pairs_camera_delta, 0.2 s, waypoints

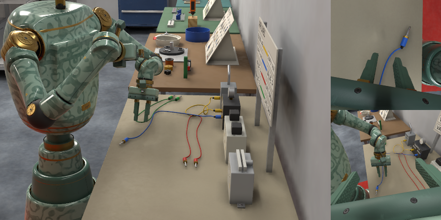R -120 -175 1675, 27 4 96, 96 -4 -26, 110. L -96 33 1979, -11 99 0, -96 -10 27, 31. Base. Camera 851, 0 -93 -37

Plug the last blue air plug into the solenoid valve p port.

R: position x=+0 y=+0 z=+0 | L: position x=-36 y=+21 z=-9 rotation rx=-0.1 ry=+7.9 rz=+3.3 | base forward=+0 left=+0 turn_left=+0.0
